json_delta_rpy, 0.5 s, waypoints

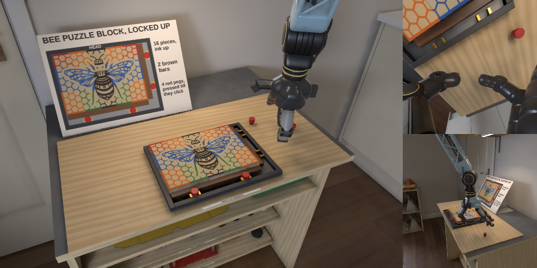R 617 -269 66, 3 -3 -100, 62 -78 5, 31, tips 0 -29 158, 30 122 160, 0 26 160, -30 122 160. Camera 263 371 591, 58 -54 -62, -68 -74 1

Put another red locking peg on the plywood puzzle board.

{"arm": {"position": {"x": -21.2, "y": 123.8, "z": -1.4}, "rotation": {"roll": -0.2, "pitch": 0.4, "yaw": -40.1}, "thumb": {"thumb_x": 0.0, "thumb_y": 0.8, "thumb_z": 0.1}, "index": {"index_x": 0.0, "index_y": 3.8, "index_z": -3.6}, "middle": {"middle_x": 0.0, "middle_y": -0.7, "middle_z": 0.1}, "ring": {"ring_x": 0.0, "ring_y": 3.9, "ring_z": -3.7}}}
